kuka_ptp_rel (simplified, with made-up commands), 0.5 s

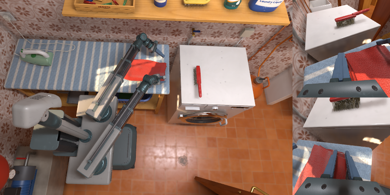R joints -60 120 125 -19 -53 -116, 504 480 56, 53 38 -75, 15 -92 -37, 26. L joints 65 111 110 52 -84 94, 494 676 90, 76 -25 -61, -31 -95 0, 0. Torso joints 587. Camera 348 -144 1400, 1 33 -95, 100 3 2

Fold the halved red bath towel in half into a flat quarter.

R: PTP_REL {A1 -0.01, A2 -0.1, A3 -0.1, A4 -0.09, A5 0.04, A6 0.06}
